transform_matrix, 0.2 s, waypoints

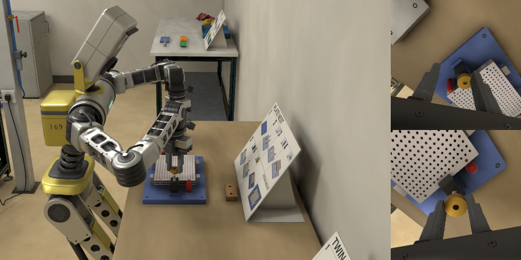R 354 -205 120, 0 -1 -100, 89 -46 1, 31. L 365 89 148, 6 -2 -100, 59 -80 5, 47. Base. Camera 393 -1592 869, 2 92 -40, 100 -2 1
right matrix: 0.458 0.889 0.004 0.354 0.889 -0.458 -0.008 -0.205 -0.005 0.007 -1.000 0.120; gripper: 0.031
left matrix: 0.804 0.591 0.058 0.365 0.593 -0.805 -0.024 0.089 0.033 0.053 -0.998 0.148; gripper: 0.047
base: 0.000 0.000 0.000

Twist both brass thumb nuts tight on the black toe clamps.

right matrix: 0.449 0.894 -0.005 0.354 0.894 -0.449 -0.007 -0.203 -0.009 -0.001 -1.000 0.118; gripper: 0.020
left matrix: 0.677 0.735 0.017 0.357 0.736 -0.677 -0.009 0.053 0.005 0.019 -1.000 0.135
